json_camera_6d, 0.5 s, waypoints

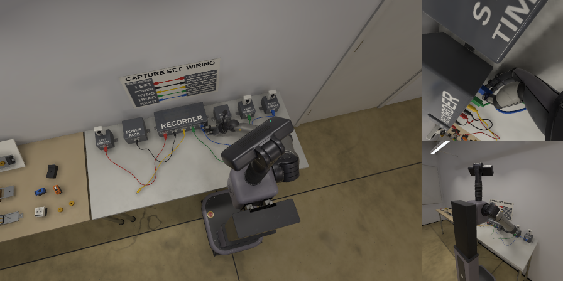R -46 -71 1619, -100 -7 6, 3 38 93, 6, tips 13 30 104, 21 48 105, 5 48 105, -8 36 47. Base. Camera 1514, 1 -38 -93
{"arm": {"position": [-0.046, -0.071, 1.619], "rotation": [0.088, -0.924, 0.372, 0.028, 0.376, 0.926], "gripper": 0.006, "thumb": [0.013, 0.030, 0.104], "index": [0.021, 0.048, 0.105], "middle": [0.005, 0.048, 0.105], "ring": [-0.008, 0.036, 0.047]}, "base": [0.000, 0.000, 0.000]}

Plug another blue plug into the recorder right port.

{"arm": {"position": [-0.046, -0.070, 1.619], "rotation": [0.088, -0.924, 0.372, 0.027, 0.376, 0.926], "gripper": 0.014, "thumb": [0.013, 0.025, 0.104], "index": [0.020, 0.052, 0.105], "middle": [0.004, 0.053, 0.105], "ring": [-0.008, 0.036, 0.046]}, "base": [0.000, 0.000, 0.000]}
